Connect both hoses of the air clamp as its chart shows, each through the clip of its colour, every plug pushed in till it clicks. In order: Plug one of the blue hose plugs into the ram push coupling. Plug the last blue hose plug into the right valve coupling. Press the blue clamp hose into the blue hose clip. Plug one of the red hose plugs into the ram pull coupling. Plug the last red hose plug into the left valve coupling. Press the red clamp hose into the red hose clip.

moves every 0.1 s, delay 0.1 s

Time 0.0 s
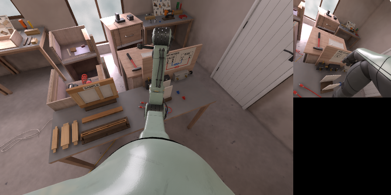C553 R515617404500600500517500599115t519487648i527625649m505626650r484626645e510629324 E510554

hold
B500500498
B500500492
B500500485
B500500477
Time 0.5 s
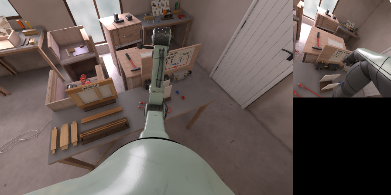C553 R515617404500600500517500599115t519487648i527625649m505626650r484626645e510629324 E510554

R502500500 B500500470
B500500463
B500500457
R501500499 B500500451
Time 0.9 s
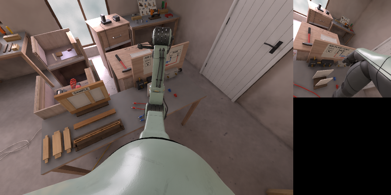C553 R515617404500600500517500599115t519487648i527625649m505626650r484626645e509629324 E510554

B500500446
B500500442
B500500439
B500500436
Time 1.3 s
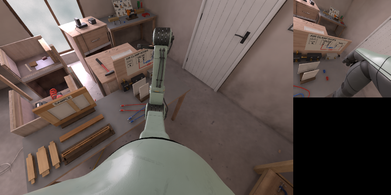C553 R516617404500600500517500599115t519487648i527625649m505626650r484626645e508629324 E510554

B500500434
B500500434
B500500434
B500500434
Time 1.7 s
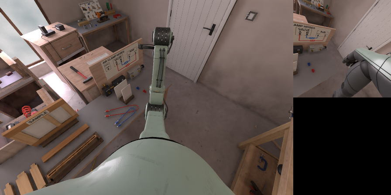C553 R516617404500600500517500599115t519487648i527625649m505626650r484626645e508629324 E510554

B500500436
B500500439
R500499500 B500500442
B500500446
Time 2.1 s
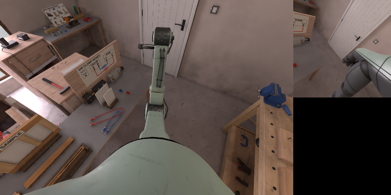C553 R515617404499600500517500599115t519487648i527625649m505626650r484626645e508629324 E510554

B500500451
B500500457
R499500500 B500500463
B500500470
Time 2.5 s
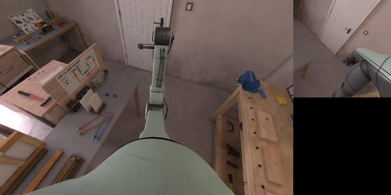C553 R516617404499600500517500599115t519487648i527625649m505626650r484626645e509629324 E510554

B500500477
R498500500 B500500484
B500500491
B502500497
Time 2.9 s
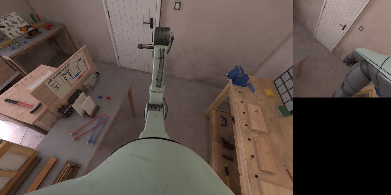C553 R515617404499600500517500599115t519487648i527625649m505626650r484626645e510629324 E510554

R499500500 B507500500
B514500501
B522500501
B530500500
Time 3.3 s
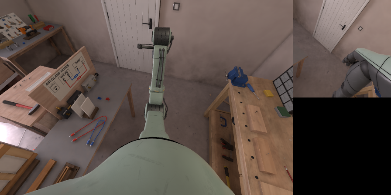C553 R515616405500600501517499599115t519487648i527625649m505626650r484626645e510629324 E510554

B536500500
B542500499
B547500499
B552500499
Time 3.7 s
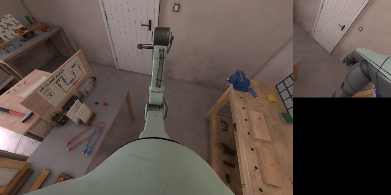C553 R515617405500600500517500599115t519487648i527625649m505626650r484626645e510629322 E510554

B556500499
B559500499
B561500499
B562500499
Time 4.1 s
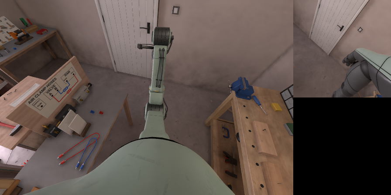C553 R515617404500600500517500599115t519487648i527625649m505626650r484626645e509629321 E510554

B562500499
B562500499
B560500499
B557500499
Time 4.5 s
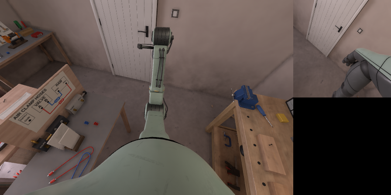C553 R515617404500600500517500599115t519487648i527625649m505626650r484626645e510629321 E510554

B553500499
B548500499
B544500500
B538500500
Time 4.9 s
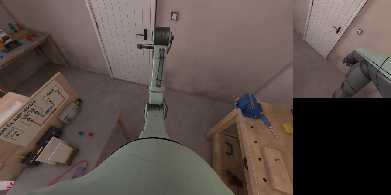C553 R515617404500600500517500599115t519487648i527625649m505626650r484626645e510629321 E510554

B531500500
B524500499
B517500499
B509500500
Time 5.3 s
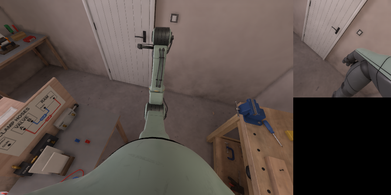C553 R515617404500600500517500599115t519487648i527625649m505626650r484626645e510629322 E510554

B503500502
B500500507
B499500514
B499500522
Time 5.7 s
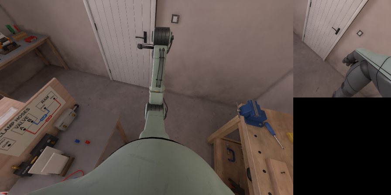C553 R515617405500600500517500599115t519487648i527625649m505626650r484626645e511629324 E510554

B500500530
R498500501 B500500537
R498500500 B500500543
B500500549
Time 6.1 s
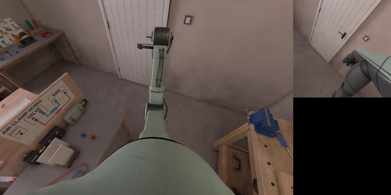C553 R515617404499600500517500599115t519487648i527625649m505626650r484626645e512629324 E510554

B500500553
B500500558
B500500561
R499500500 B500500564
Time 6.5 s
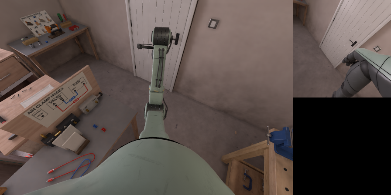C553 R515617404500600500517500599115t519487648i527625649m505626650r484626645e512629324 E510554

R499500500 B500500565
B500500566
B500500566
B500500565
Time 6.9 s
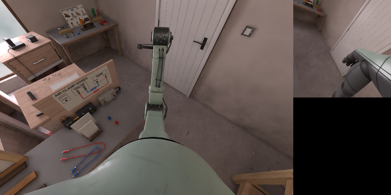C553 R514617405500600500517500599115t519487648i527625649m505626650r484626645e510629324 E510554

B500500563
B500500560
B500500555
B500500551
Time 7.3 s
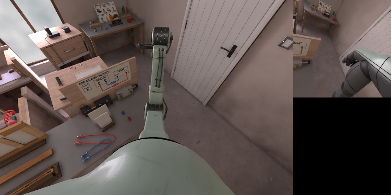C553 R514617404500600500517500599115t519487648i527625649m505626650r484626645e512629324 E510554

B500500546
B500500540
R501500500 B500500533
B500500526
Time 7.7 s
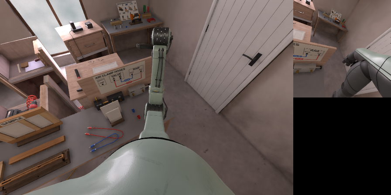C553 R515617405500600500517500599115t519487648i527625649m505626650r484626645e511629324 E510554

R502500499 B500500519
B500500511
R502500500
hold
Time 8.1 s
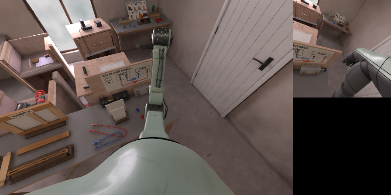C553 R515617404500600500517500599115t519487648i527625649m505626650r484626645e510629324 E510554

hold
hold
hold
hold
R500502500
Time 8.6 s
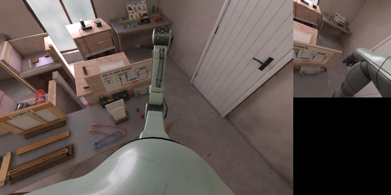C553 R515617405500600500517500599115t519487648i527625649m505626650r484626645e510629324 E510554

R500507500e500507500
R500513500e500513501
R500518500e500518501
R500522500e500521499
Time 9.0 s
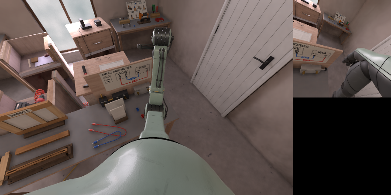C553 R515617405500600500517500599115t519487648i527625649m505626650r484626645e510628324 E510554

R500525500e500523497
R500523500e500522498
R500520500e500520500
R500519500e500520500
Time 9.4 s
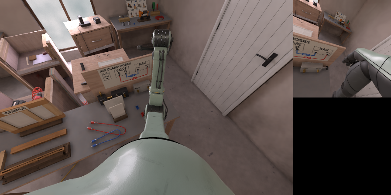C553 R515619405500600500517500599115t519487648i527625649m505626650r484626645e510629323 E510554

R500520500e500520500
R500519500e500519501
R500519500e500519501
R500520500e500520500
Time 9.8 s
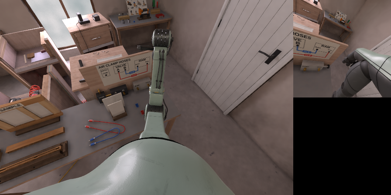C553 R515618405500600500517500599115t519487648i527625649m505626650r484626645e510629323 E510554

R500520500e500520500
R500520500e500521500
R500521500e500521500
R500520500e500520500
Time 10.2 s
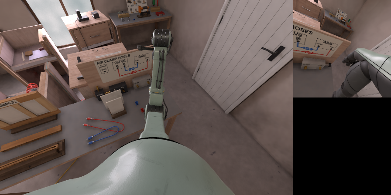C553 R515619405500600500517500599115t519487648i527625649m505626650r484626645e510629323 E510554

R500518500e500519500
R500518499e500519500
R500516499e500518502
R500512500e500514504
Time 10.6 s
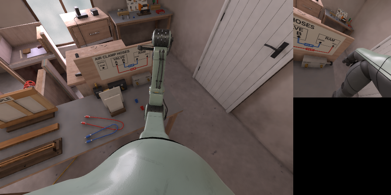C553 R515618404500600500517500599115t519487648i527625649m505626650r484626645e510629323 E510554

hold
hold
hold
hold
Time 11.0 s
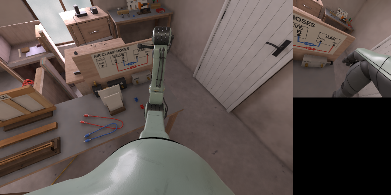C553 R515616405500600500517500599115t519487648i527625649m505626650r484626645e510629324 E510554

hold
hold
Ri499500500m500496500
Ri497500500m500472496r500482501
Ri494500500m501440475r500449490
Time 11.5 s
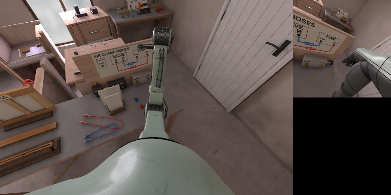C553 R515617404500600500517500599115t519487648i527625649m505623650r484626645e510629324 E510554

Ri494500499m502438453r502426457
Rm502459449r503443438
Ri498501499m502484468r503474446
hold
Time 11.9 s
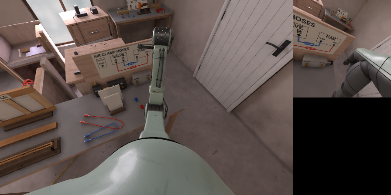C553 R515617404500600500517500599082t519487647i521621650m507556600r486549596e510629324 E510554

Rm501498493
Rr500500498 E501500
Rm500500496 E514500
E538499
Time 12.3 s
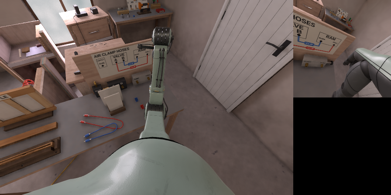C553 R516617404500600500517500598080t520487647i520620650m508553590r487548580e511629324 E510554

E562499
E570499
E556499
hold
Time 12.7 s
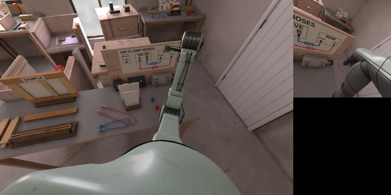C553 R557617395500600500541500591080t520487647i520620650m508553590r487548580e532629319 E524553

hold
hold
hold
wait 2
R499501499i499502499
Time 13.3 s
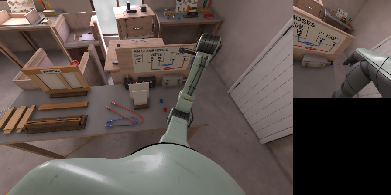C553 R569617391500600500548500588080t520487647i520620650m508553590r487548580e539629316 E528553

R494502496502498500500t500503501i499498500
R486504493505495500500t500507501i500495500
R473508487509492500500t500510501i500494499
R461512481512489501500t500511500i500496498
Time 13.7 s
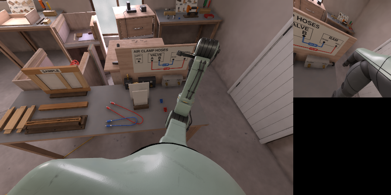C553 R562619388500600508541493591069t520494649i520612652m508553590r487548580e535636310 E528553

R451516476513486502500t500510500i500498498
R446518474513483502500t500511500i500497499
R442519473511482503500t500510500i500494500
R437521473509481505500t500510496i500490496
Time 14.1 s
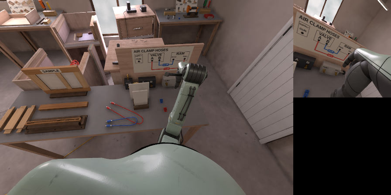C553 R542625379495597525522477595056t520505649i520608650m508553590r487548580e528649297 E528553

R439521474507481506500t500511489i500489490
R442521476506480507500t501510484i501490485
R443523477504480507500t501507487i502491485
R441525478502480507500t502506490i503491490
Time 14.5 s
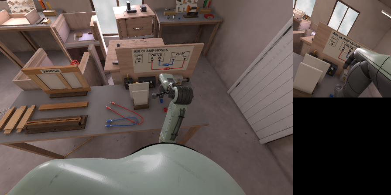C553 R515634368480593532497467594034t521519636i520593638m508553590r487548580e517660276 E528553

R440526479500480507500t502507494i502490495
R441528481499480508500t501509497i501491499
R442530482497480508500t500509499i500495500
R442531482495480507500t499500500i500497499m500500499r500500499
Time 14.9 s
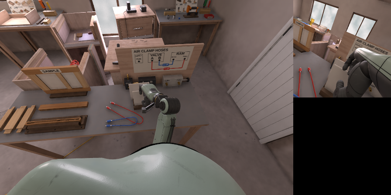C553 R488645358463590523472466590020t522528629i523581631m508553590r487548580e510664261 E528553

R442534483493480507500t500497500i500499500m500499500r499500500
R443538484492481506500t500499500r499500500
R445541487490483505500t500503500r500500501
R447544489488485504500t500505500r501500500
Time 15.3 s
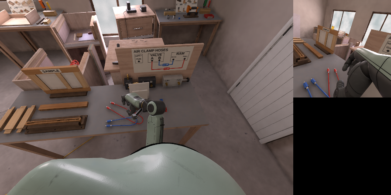C553 R460663349452587497448474581018t522529629i523580631m508552590r486548580e506665254 E528553

R450547491487488502500t501506498i501494498m500501499r501500499
R455550494487492500500t500502500i500501500m500501500r500500499
R464547497488496498500i500501500r499500500
R474541500490499497500r500500501
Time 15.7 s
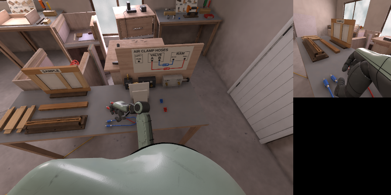C553 R440684345453585474437489577014t522533629i523579630m508553589r487548579e504665258 E528553

R484530502493500498500
R492518502496500499500
R497509501
hold
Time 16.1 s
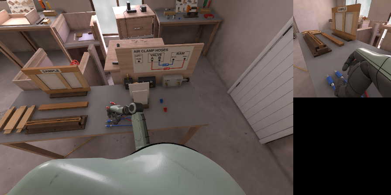C553 R436693345456583467436497577015t522533629i523580630m508553590r487548580e502664261 E528553

hold
R496502500500501499500
R491505501
R488508501501501500500
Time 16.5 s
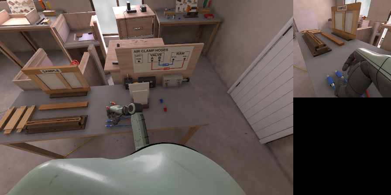C553 R434693345456584467437497578015t522533629i523580630m508553590r487548580e502664261 E528553

R488510501501502500500
R492509501
R497507502
R500505504
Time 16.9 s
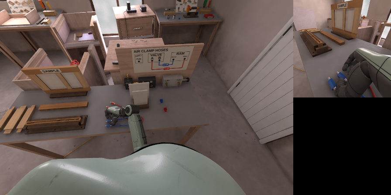C553 R430697346456584469438497578015t522533629i523580630m508553590r487548580e501664261 E528553

R500504506
R499503506
R499503505
R499504502
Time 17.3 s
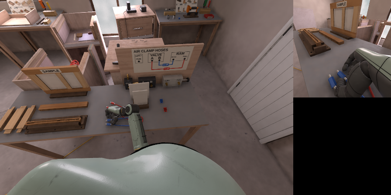C553 R430699348455584469438497579015t523532629i523580630m508553590r487548580e501664263 E528553

R500505500t499500499
hold
hold
hold
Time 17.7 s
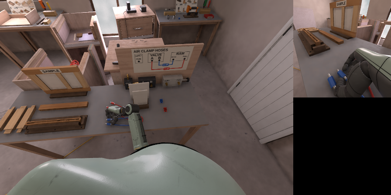C553 R430700348456584469438497579015t523532628i523580630m508553590r487548580e501664263 E528553

Rt498502500i500498500
Rt499505500i501495500
hold
Rt499505500i501495500
R499503499t498499500i500495500
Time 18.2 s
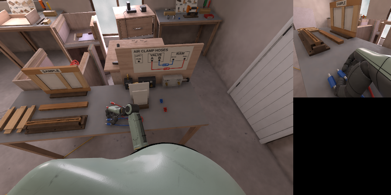C553 R430700348456584468438497579012t524533629i524576630m508553590r487548580e500664264 E528553

Ri500495500
Rt499504498i500497498r500500499
Rt500515495i502489494m500500497r500500497
Rt501524490i504482489m500499496r500500496
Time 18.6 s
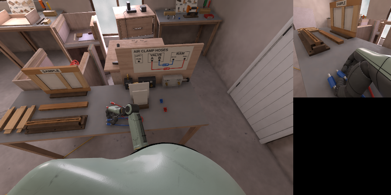C553 R430700348456584468438497579010t524533629i524572631m508553590r487548580e501664263 E528553

Rt501524489i504480488
Rt502523490i504481489m500500496r500500496
Rm500500496
Rt502522490i504480488m500500496r500500497
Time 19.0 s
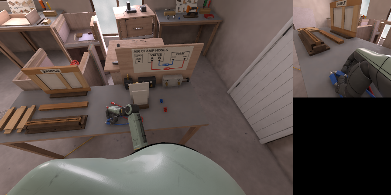C553 R430700348456584469438497579002t523539626i525569629m508552585r487548576e501664263 E528553

R500500500t502523489i504479487m500500496r500500497
R499498500
R499493500i505478486m500500496r500501497
R500489500
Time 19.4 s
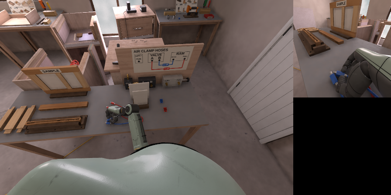C553 R430699348456584469438497579001t522540627i525569630m508552580r487548571e501664263 E528553

R500488500t504523487i505477485m500501497r500501497
R500489500t504520490i504480488m500501498
R500493500t503516493i503484491m500501497r500501497
Rt502512496i502488494m500501497
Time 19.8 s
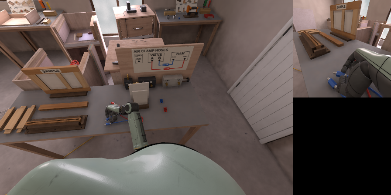C553 R430694348455584469438496579002t521540628i524569630m508553577r487550569e500664264 E528553

Rt502511495m500501498r499502499
Rm500501500
hold
hold
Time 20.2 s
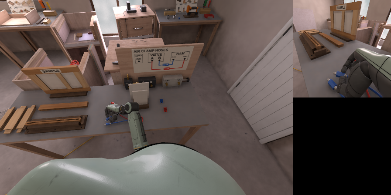C553 R430694348455584469438496579003t521540628i524569631m508554574r486551567e501664264 E528553

R501496499500502500500
R503491499500504500500
R507482498500507500500
R510474498500510500500t503512495m500500501
